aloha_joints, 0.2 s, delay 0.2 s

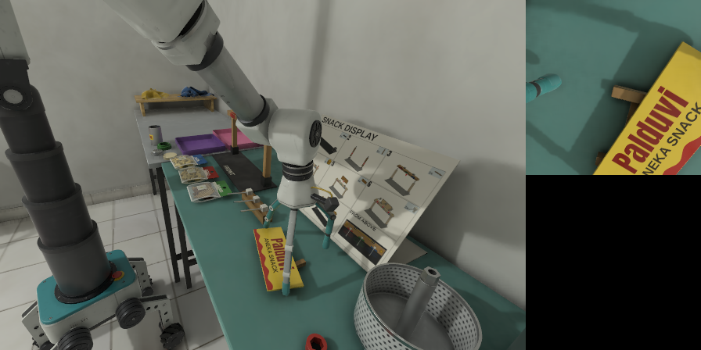R joints 43 80 -85 87 77 -43 -135, 396 -658 28, 10 -6 -99, -84 52 -12, 175, tips 0 -67 200, 99 57 192, -98 56 193. Torso joints 495. Base. Camera 29 -911 441, 62 65 -45, 74 -67 4
[0.744, 1.403, -1.481, 1.511, 1.340, -0.752, -2.360, 1.00, 0.000, -0.067, 0.200, 0.099, 0.057, 0.192, -0.098, 0.056, 0.193, 0.495, 0.000, 0.000, 0.000]

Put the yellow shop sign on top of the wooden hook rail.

[0.693, 1.464, -1.488, 1.597, 1.266, -0.737, -1.929, 0.96, 0.000, -0.067, 0.200, 0.090, 0.056, 0.196, -0.090, 0.055, 0.197, 0.495, 0.000, 0.000, 0.000]
